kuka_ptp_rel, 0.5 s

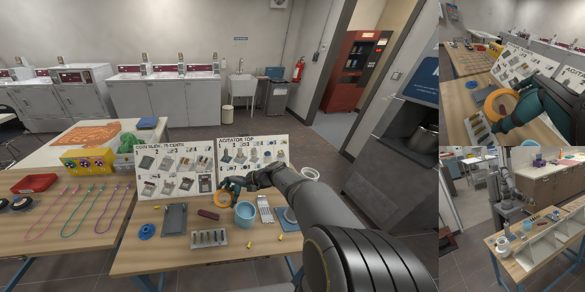R joints 11 -4 -2 125 59 60 -62, 402 87 239, -21 50 -84, 89 46 6, 50, tips 12 -4 104, 13 80 106, 6 38 52. Torso joints 528. Base. Camera 27 149 719, 82 -9 -56, -11 -99 0

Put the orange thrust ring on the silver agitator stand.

PTP_REL {A1 8.93, A2 2.91, A3 -9.98, A4 -7.21, A5 -1.67, A6 6.47, A7 4.02}
GRIP(34.8)
